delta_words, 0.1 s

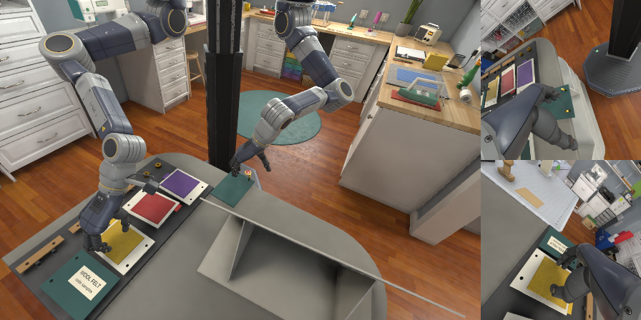R -279 539 263, 0 100 0, -51 0 -86, 40, tips 15 19 124, 24 75 125, 6 74 125, -10 40 66, -21 39 60. L 80 531 520, 30 95 -7, 93 -31 -21, 93, tips 15 8 124, 21 -100 125, 4 -101 125, -12 -102 122, -28 -101 104. Base. Camera 597, 5 69 73, 100 -7 0

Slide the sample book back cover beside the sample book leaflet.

R right 0 open 1t500501500i500500500m500501499r500499500l500500500 L right 2 down 12 away 1 close 21t500488500i500512500m500512500r500511500l500507504 B500500500
